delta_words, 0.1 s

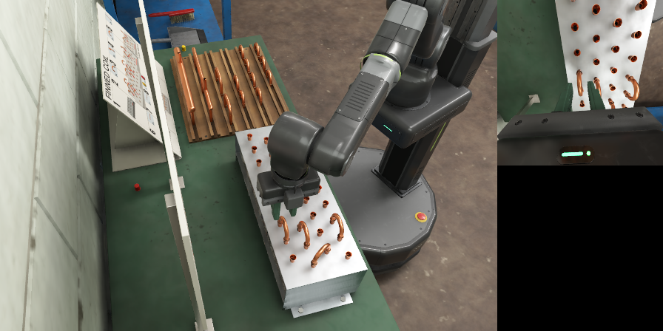R 80 747 475, 0 100 0, 97 0 25, 26. Base. Camera 926, 1 78 62, 100 -1 0

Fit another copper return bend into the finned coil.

R left 4 up 8 away 42 tipright 1 B500500500
